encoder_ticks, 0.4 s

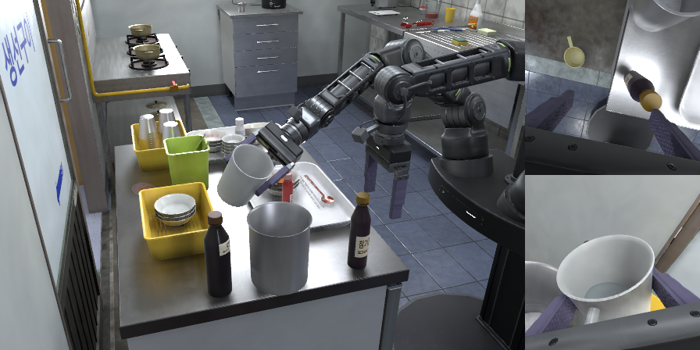R joints -18 48 -3 71 -45 -1 -9, 825 37 240, 85 39 -36, 53 -66 53, 97. L joints -29 26 -27 78 -9 80 6, 550 199 217, 0 0 -100, 0 -100 0, 110. Torso joints 536. Camera 1056 1050 777, -23 -86 -46, -96 27 -1
1841,2593,2017,2852,1537,2040,1950,97,1717,2344,1740,2935,1950,2959,2114,110,536

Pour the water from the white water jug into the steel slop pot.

1898,2649,2120,2774,1463,2057,1874,88,1717,2343,1740,2935,1950,2959,2114,110,536
